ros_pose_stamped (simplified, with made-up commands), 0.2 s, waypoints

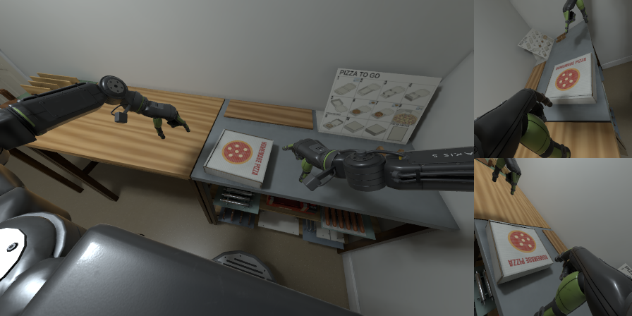R 445 -65 999, 20 16 -97, 76 60 26, 71, tips 16 -12 123, 15 105 124, 6 44 74, -10 40 66, -22 39 60. L 466 381 992, 5 -8 -100, -55 83 -9, 57, tips 15 2 125, 15 -95 126, 6 -44 74, -10 -40 66, -21 -39 60. Base. Head 17 53. Camera 94 23 1435, 58 17 -80, 28 -96 0
right_pose: {position: {x: 0.4447, y: -0.0651, z: 0.9986}, orientation: {x: 0.430, y: 0.893, z: 0.116, w: 0.057}}
right_gripper: {position: 0.0713}
right_thumb: {thumb_x: 0.0156, thumb_y: -0.0121, thumb_z: 0.1227}
right_index: {index_x: 0.0154, index_y: 0.1047, index_z: 0.1241}
right_middle: {middle_x: 0.0065, middle_y: 0.0437, middle_z: 0.0742}
right_ring: {ring_x: -0.0097, ring_y: 0.0405, ring_z: 0.0658}
right_little: {little_x: -0.0216, little_y: 0.0392, little_z: 0.0598}
left_pose: {position: {x: 0.4657, y: 0.3809, z: 0.9918}, orientation: {x: -0.288, y: 0.957, z: -0.044, w: 0.011}}
left_gripper: {position: 0.0566}
left_thumb: {thumb_x: 0.0151, thumb_y: 0.0020, thumb_z: 0.1248}
left_index: {index_x: 0.0152, index_y: -0.0955, index_z: 0.1256}
left_middle: {middle_x: 0.0061, middle_y: -0.0437, middle_z: 0.0741}
left_ring: {ring_x: -0.0097, ring_y: -0.0404, ring_z: 0.0664}
left_little: {little_x: -0.0215, little_y: -0.0392, little_z: 0.0596}
base: {forward: 0.0000, left: 0.0000, turn_left: 0.000}
head: {pan: 0.289, tilt: 0.921}

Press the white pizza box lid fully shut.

finished: true
